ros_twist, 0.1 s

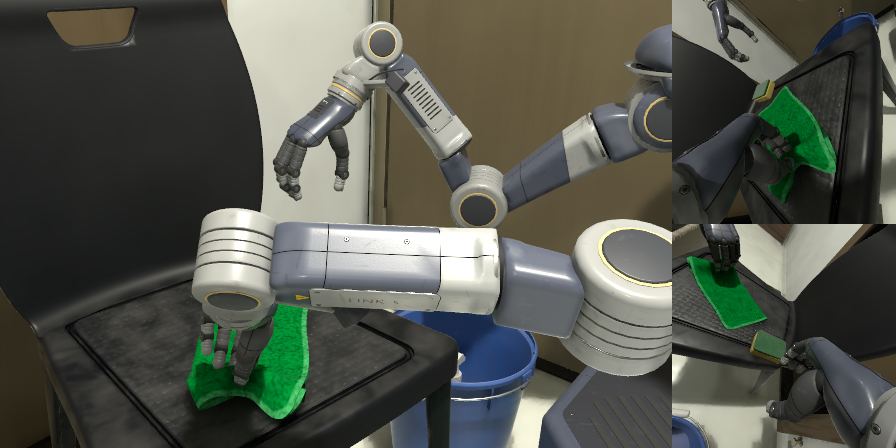R 584 -276 559, 0 0 -100, 91 42 0, 60, tips 15 10 124, 21 84 125, 4 85 125, -13 85 121, -27 87 109. L 684 88 477, 22 -11 -97, 15 99 -8, 4, tips 16 -39 123, 21 -57 125, 5 -57 125, -13 -52 122, -28 -54 109. Camera 626 703 904, -7 -92 -38, -100 7 0

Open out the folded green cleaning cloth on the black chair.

right_twist: {linear: {x: 0.000, y: 0.000, z: 0.000}, angular: {x: 0.00, y: 0.00, z: 0.00}}
right_gripper: {position: 0.060}
right_thumb: {thumb_x: 0.000, thumb_y: 0.000, thumb_z: 0.000}
right_index: {index_x: 0.000, index_y: 0.000, index_z: 0.000}
right_middle: {middle_x: 0.000, middle_y: 0.000, middle_z: 0.000}
right_ring: {ring_x: 0.000, ring_y: 0.000, ring_z: 0.000}
right_little: {little_x: 0.000, little_y: 0.000, little_z: 0.000}
left_twist: {linear: {x: 0.010, y: 0.053, z: -0.060}, angular: {x: 0.00, y: 0.00, z: 0.00}}
left_gripper: {position: 0.000}
left_thumb: {thumb_x: 0.000, thumb_y: 0.000, thumb_z: 0.000}
left_index: {index_x: 0.000, index_y: 0.000, index_z: 0.000}
left_middle: {middle_x: 0.000, middle_y: 0.000, middle_z: 0.000}
left_ring: {ring_x: 0.000, ring_y: 0.000, ring_z: 0.000}
left_little: {little_x: 0.000, little_y: 0.000, little_z: 0.000}
